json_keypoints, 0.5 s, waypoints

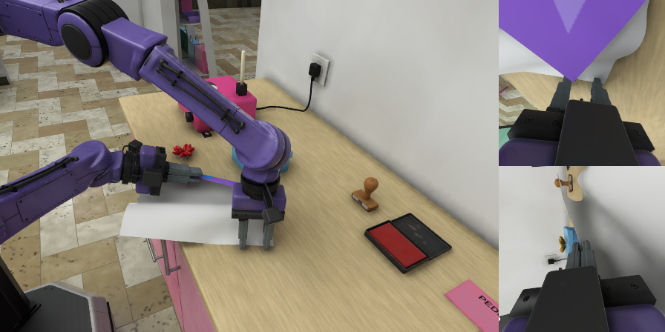R 503 256 58, 83 50 -26, -10 -33 -94, 6. L 674 159 15, 4 -13 -99, 95 30 0, 36. Camera 759 -252 517, -20 77 -60, 95 30 7
{"right": {"points": [404.1, 195.9, 89.5, 504.4, 260.2, 70.1, 501.9, 251.8, 46.1]}, "left": {"points": [669.2, 174.2, 133.6, 701.0, 167.2, 14.7, 647.7, 150.2, 14.7]}}

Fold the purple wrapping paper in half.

{"right": {"points": [427.4, 165.6, 82.0, 522.3, 237.7, 64.5, 520.9, 231.8, 44.9]}, "left": {"points": [666.8, 169.9, 131.4, 696.5, 158.2, 12.4, 641.2, 149.0, 12.7]}}
